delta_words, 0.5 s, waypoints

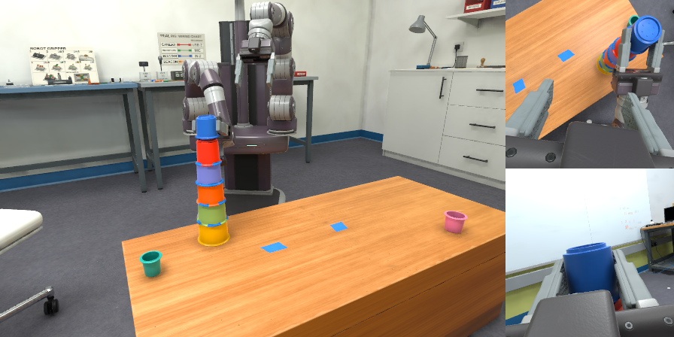R -127 143 820, -12 -35 -93, -99 0 12, 55. L 2 34 925, -14 87 -47, -96 0 28, 84. Base. Camera 486, -1 31 95, 100 2 0

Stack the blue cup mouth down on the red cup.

R left 2 down 2 away 1 tipaway 0 close 7 B500500500
